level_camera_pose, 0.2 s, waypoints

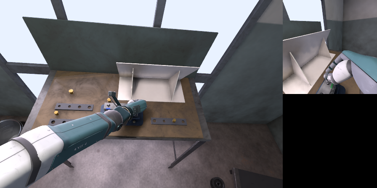R 27 617 407, -12 70 70, 99 0 17, 0, tips 15 37 124, 16 54 125, 7 45 63. Base. Camera 1638, 7 80 59, 100 -9 0
R507654352488570570599500517000t500500500i500500500m500500500 B500500500

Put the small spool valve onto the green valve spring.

R507655352488570570599500517000t501509497i501491497
